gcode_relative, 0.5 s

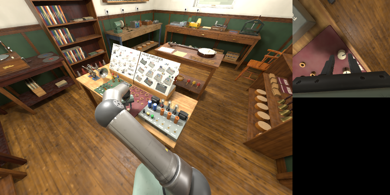R 523 353 55, 0 0 -100, -42 91 0, 35. Head 5 46. Camera 13 156 718, 70 6 -72, 8 -100 0

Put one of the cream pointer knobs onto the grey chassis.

G91 G1 X1.4 Y1.9 Z-24.5 A-0.2 B0.3 C0.3 S35.3
